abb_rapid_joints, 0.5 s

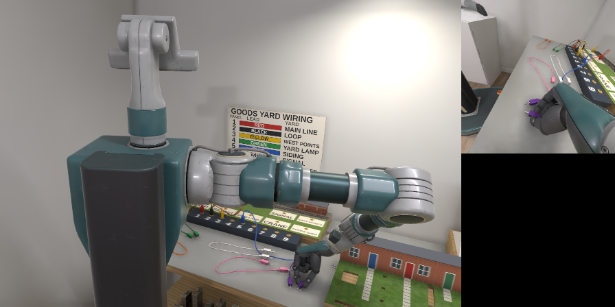R joints 83 97 -124 99 137 -53 -78, 267 -375 15, -30 22 -93, 58 81 0, 0, tips 16 35 125, 16 56 125, 6 44 71, -10 40 62, -21 40 56. Torso joints 728. Camera -616 -199 675, 95 4 -30, 5 -100 2
MoveAbsJ [83.1,97.3,-123.8,99.4,137.3,-53.0,-78.0], vmax, fine, tool0;
g_MoveTo 0.2;
Set_thumb [16.2,34.5,124.5];
Set_index [16.1,55.7,125.2];
Set_middle [6.2,43.7,71.1];
Set_ring [-9.7,40.2,62.2];
Set_little [-20.8,39.7,55.9];
Set_torso [728.0];

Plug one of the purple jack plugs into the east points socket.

MoveAbsJ [83.3,98.7,-122.1,100.8,135.9,-54.2,-76.3], vmax, fine, tool0;
Set_thumb [17.0,56.3,116.3];
Set_index [19.9,36.0,116.7];
Set_middle [6.2,43.9,65.7];
Set_ring [-9.6,41.1,57.3];
Set_little [-21.0,40.6,52.3];
